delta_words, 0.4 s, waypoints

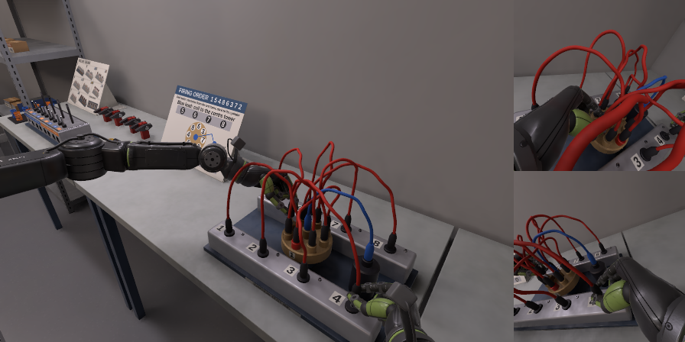R 177 478 371, -49 51 70, 82 2 57, 4, tips 14 33 124, 16 59 126, 7 45 63, -10 43 56, -22 42 51. L 72 449 594, 49 62 -61, -78 2 -62, 4, tips 14 -33 124, 16 -60 125, 7 -45 62, -10 -43 56, -22 -41 51. Base. Camera 602, -1 50 86, 100 2 0

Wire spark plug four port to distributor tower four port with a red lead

R down 6 tipaway 0 close 4t502518494i503483494m500500501r500500500l500500500 L down 5 away 1 tipaway 0 close 4t501486496i502514495r500500500l500500500 B500500500
